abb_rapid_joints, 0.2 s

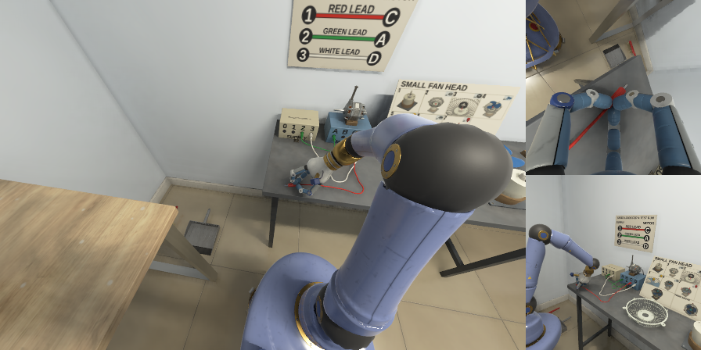R joints -3 13 -11 117 43 68 -68, 422 110 830, -8 61 -79, 81 50 31, 5, tips 0 -11 132, 7 4 130, -9 7 132. Torso joints 330. Base. Camera 16 164 1350, 64 11 -76, 17 -99 0
MoveAbsJ [-3.3,13.5,-10.9,116.9,42.7,68.0,-67.5], vmax, fine, tool0;
g_MoveTo 4.6;
Set_thumb [0.0,-11.2,131.5];
Set_index [7.3,4.0,130.0];
Set_middle [-9.4,6.5,131.8];
Set_torso [329.8];
Set_base [0.0,0.0,0.0];

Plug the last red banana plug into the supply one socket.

MoveAbsJ [-2.5,10.5,-11.5,115.5,42.8,71.4,-63.9], vmax, fine, tool0;
g_MoveTo 0.0;
Set_thumb [0.0,-7.2,130.5];
Set_index [6.1,3.1,129.3];
Set_middle [-6.1,3.6,129.1];
Set_base [0.0,-0.1,0.0];
